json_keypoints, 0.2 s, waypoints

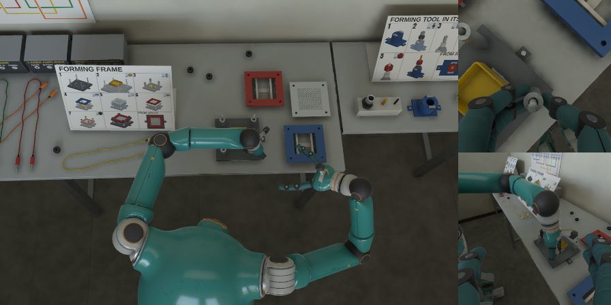R 397 -217 320, 23 87 -45, 97 -23 4, 126, tips 0 -75 146, 12 74 147, -12 74 147. L 524 -89 71, 22 -13 -97, -57 -82 -1, 12, tips 0 16 145, 12 -14 146, -12 -12 146. Base. Camera -107 -57 1784, 33 4 -94, 22 -97 4
{"right": {"points": [370.0, -320.6, 373.5, 326.4, -199.7, 316.7, 468.3, -233.8, 323.1], "thumb": [0.0, -74.9, 145.6], "index": [11.5, 73.6, 146.7], "middle": [-11.5, 73.6, 146.7]}, "left": {"points": [498.2, -72.9, 186.7, 515.5, -102.1, 70.5, 533.4, -75.9, 70.9], "thumb": [0.0, 15.7, 144.8], "index": [11.5, -13.7, 146.4], "middle": [-11.5, -12.5, 146.0]}, "base": [0.0, 0.0, 0.000]}

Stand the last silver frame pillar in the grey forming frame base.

{"right": {"points": [369.9, -320.9, 373.5, 326.3, -200.0, 316.8, 468.2, -234.1, 323.1]}, "left": {"points": [498.2, -73.7, 172.4, 518.8, -98.4, 56.4, 530.1, -81.9, 56.6], "thumb": [0.0, 5.8, 140.8], "index": [11.5, -5.4, 143.4], "middle": [-11.5, -3.4, 142.1]}}
